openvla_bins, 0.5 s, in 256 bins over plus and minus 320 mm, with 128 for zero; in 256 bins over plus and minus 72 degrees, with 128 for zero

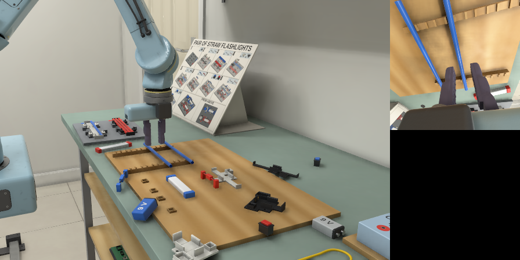R -86 21 941, -1 96 27, -90 12 -42, 22. Base. Camera 333, 0 -96 -27

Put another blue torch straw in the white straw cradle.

128 128 128 128 128 128 79 128 128 128
